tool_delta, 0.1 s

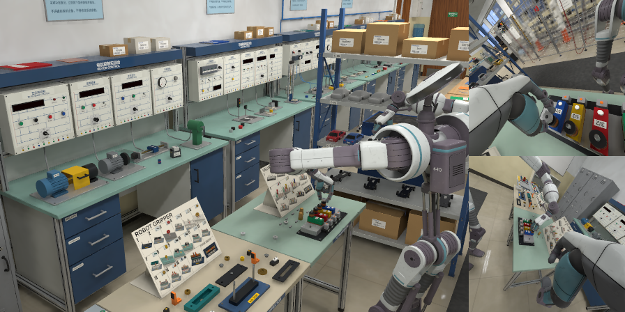R 882 785 2517, 0 100 0, -93 0 -36, 22, tips 24 29 133, 25 88 135, 9 54 92. L 503 1055 2239, 0 100 0, -98 0 -18, 0, tips 5 -43 152, 39 -69 155, 9 -55 88. Base. Camera 1169, 0 34 94, 100 0 0

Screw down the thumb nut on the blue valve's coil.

R500500500500500500501t500500500i500500500m500499500 L500500500500500500504t499504500i500495500m500500500 B500500500
